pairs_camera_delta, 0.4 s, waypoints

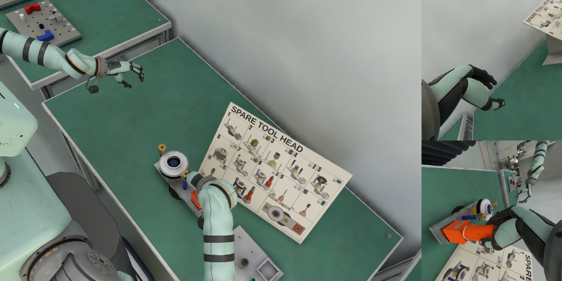R -27 127 982, 21 23 95, -75 -59 31, 27, tips 13 19 105, 20 58 106, 5 58 105. L -257 -199 1146, 34 42 84, -83 56 6, 34, tips 13 -16 105, 20 -62 106, 5 -62 105. Base. Camera 1080, 10 -55 -83

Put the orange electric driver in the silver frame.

R: position x=+0 y=+1 z=+4 grip=-14 thumb thumb_x=+1 thumb_y=+25 thumb_z=-8 index index_x=-2 index_y=-15 index_z=-4 middle middle_x=+0 middle_y=-11 middle_z=-4 | L: position x=-1 y=+1 z=+0 grip=-1 thumb thumb_x=+0 thumb_y=+0 thumb_z=+0 | base forward=+0 left=+0 turn_left=+0.0
